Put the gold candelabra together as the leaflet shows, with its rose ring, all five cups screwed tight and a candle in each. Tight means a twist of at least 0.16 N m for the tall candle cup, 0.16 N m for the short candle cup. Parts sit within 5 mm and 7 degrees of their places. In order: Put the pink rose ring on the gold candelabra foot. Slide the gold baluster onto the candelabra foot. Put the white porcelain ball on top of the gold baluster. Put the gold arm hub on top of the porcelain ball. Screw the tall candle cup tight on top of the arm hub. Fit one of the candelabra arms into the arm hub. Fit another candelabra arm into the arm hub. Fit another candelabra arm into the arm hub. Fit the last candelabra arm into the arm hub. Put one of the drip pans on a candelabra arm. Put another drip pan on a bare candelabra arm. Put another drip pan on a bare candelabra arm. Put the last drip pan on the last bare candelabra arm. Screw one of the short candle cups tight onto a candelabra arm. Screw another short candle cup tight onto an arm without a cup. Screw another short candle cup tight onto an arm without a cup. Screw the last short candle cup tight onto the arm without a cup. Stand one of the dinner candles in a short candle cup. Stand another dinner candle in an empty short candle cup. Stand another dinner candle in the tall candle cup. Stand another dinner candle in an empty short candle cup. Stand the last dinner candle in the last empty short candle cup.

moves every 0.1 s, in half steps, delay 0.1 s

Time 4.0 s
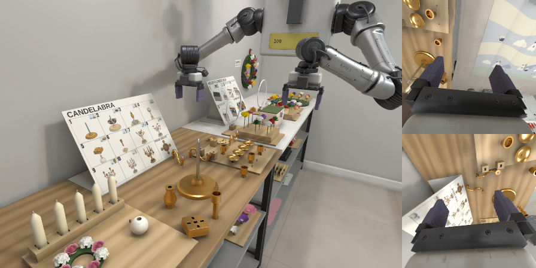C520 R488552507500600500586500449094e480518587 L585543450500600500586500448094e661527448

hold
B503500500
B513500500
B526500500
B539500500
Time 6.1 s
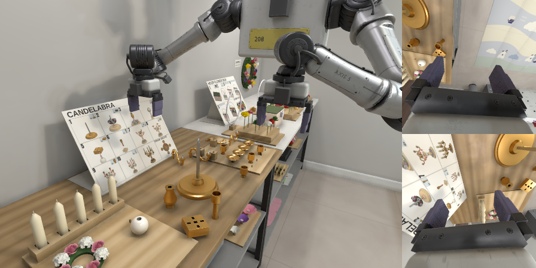C520 R453552448500600500586500449094e445518529 L550543392500600500586500449094e626527390

hold
hold
hold
R504502499498498498500
R514508500497492495500e508510503
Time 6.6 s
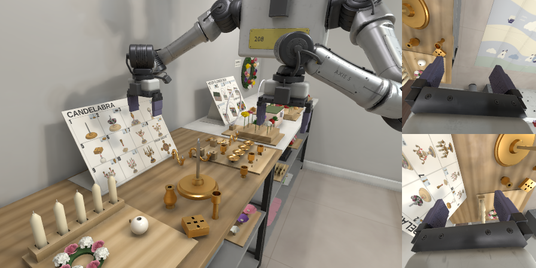C520 R453552448500600500586500449094e445518529 L550543392500600500586500449094e626527390

R524514500495486493500e515520506
R536520501493480493500e521528509
R544522502489474490500e526534514
R552526504488470488500e534542519
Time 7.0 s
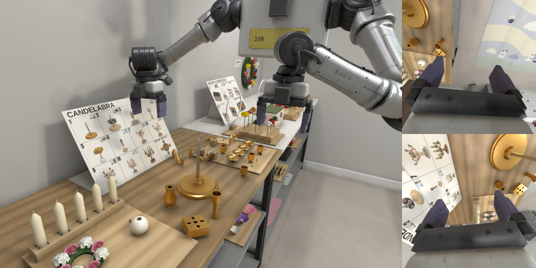C520 R458555448505600496591494459094e449523531 L550543392500600500586500449094e626527390

R558528506484468486500e543546524
R565528510480464485500e550550532
R568528516478462485500e557550539
R568526520476464486500e564550544
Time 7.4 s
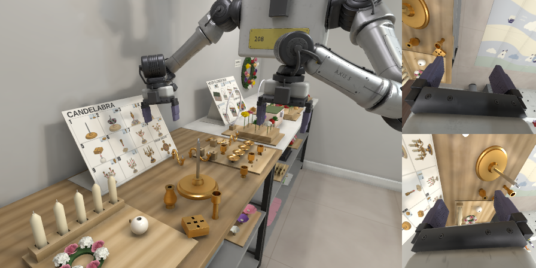C520 R471560450517598487597481483094e459533537 L550543392500600500586500449094e626527390

R565524524473466488500e571548551
R562522529471466490500e578544558
R557518537471468492500e584538563
R550514542470472496500e587530567
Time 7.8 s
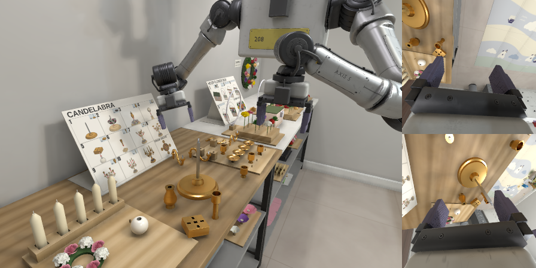C520 R484565455530592474595472512094e474542549 L550543392500600500586500449094e626527390

R544512545470476500500e587522569
R537510548471478502500e589514570
R531508551475482506500e587504569
R523506552476484509500e585496567
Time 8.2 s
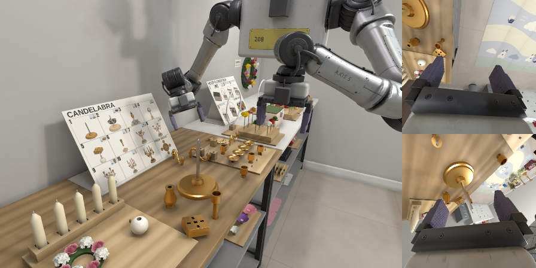C520 R492567465536585462591477533094e492545563 L550543392500600500586500449094e626527390

R516504553480486511500e580490562
R513502552484488512500e572486557
R511500548486492512500e565482552
R508500544490494513500e558482545
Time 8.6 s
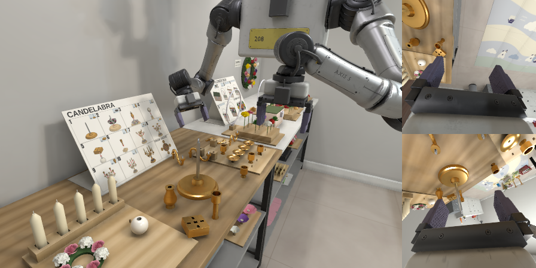C520 R496567476533582453589489544094e507542575 L550543392500600500586500449094e626527390

R505500537492494513500e547482535
R502500531495494509500e536484528
R501498522497496508500
R502498512
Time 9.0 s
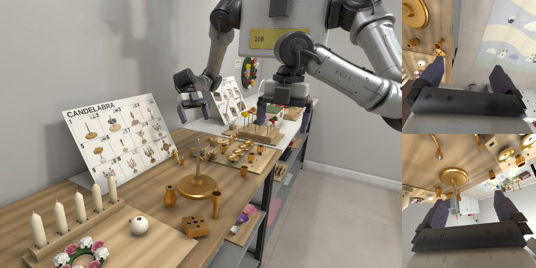C520 R496567483529582450588499548094e515539581 L550543392500600500586500449094e626527390

hold
R500500500
hold
hold
B502500500
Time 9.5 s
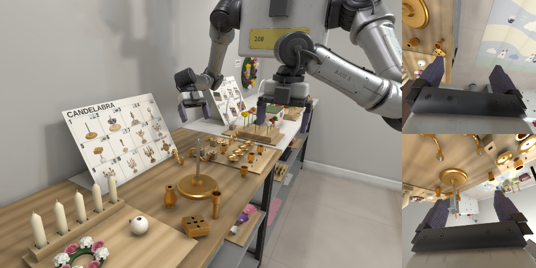C520 R497567484528582450588500548094e515538582 L550543392500600500586500449094e626527390

B512500500
B527500500
B542500500
B553500500
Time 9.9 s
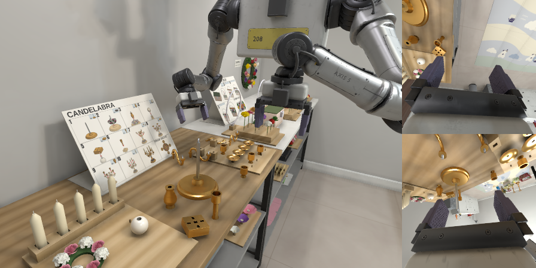C520 R492567476528582450588500548094e511538574 L545544384500600500586500449094e621527382

B561500500
B564500500
B562500501
B556500501
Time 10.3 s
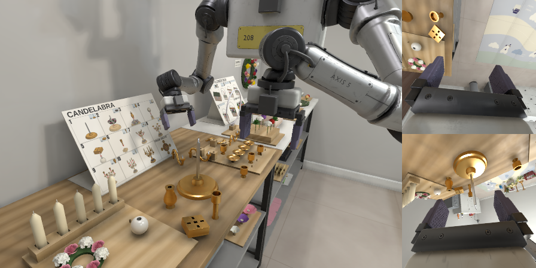C520 R479567454528582450588500548094e497538552 L532543362500600500586500449094e608527360

B546500500
B533500500
B517500500
R503502507 B505500497
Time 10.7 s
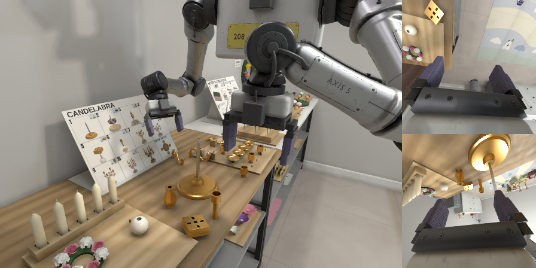C520 R471567441528582450587500549094e490538539 L524543349500600500586500449094e600527348

B499500487
B498500474
B499500461
B500500450
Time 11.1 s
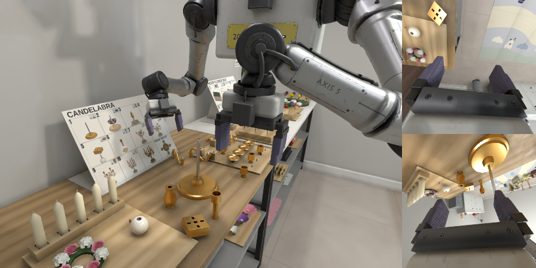C520 R471567447524582449590500543094e495538544 L518543352500600500582500443094e593527345

B501500440
B501500431
B501500425
B500500421
